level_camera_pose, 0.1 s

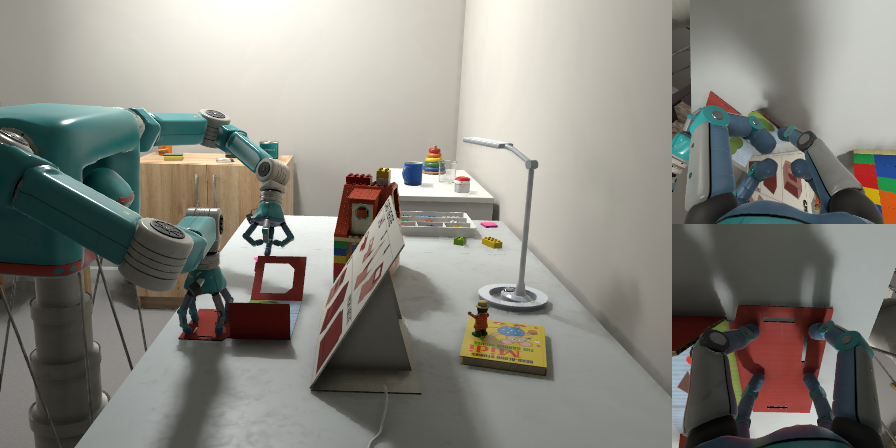R -261 523 1259, 0 100 0, -69 0 72, 72, tips 0 -43 123, 43 0 123, 0 43 123, -43 0 123. L -165 453 1559, -2 86 -51, 4 51 86, 5, tips 0 0 122, 19 0 91, 0 -19 91, -19 0 91. Base. Camera 538, 0 23 97, 100 -2 0
R435631565500600500431500572072t500500500i500500500m500500500r500500500 L459613640498586449504551586005t500500500i500500500m500500500r500500500 B500500500

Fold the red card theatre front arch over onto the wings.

R435633564500600500431500572072i490500500m500500501r505500500 L459613639498586449504551586004t500498500
